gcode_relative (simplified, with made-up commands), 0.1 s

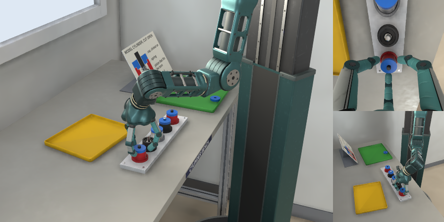R 394 -77 874, 0 0 -100, 4 100 0, 48, tips 0 -32 152, 28 16 152, -28 16 152. Base. Camera 1043 892 1576, -55 -71 -45, -79 61 1

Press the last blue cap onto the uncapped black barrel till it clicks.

G91 G1 X0.0 Y-0.4 Z8.4 A0.0 B0.0 C0.0 S49.1
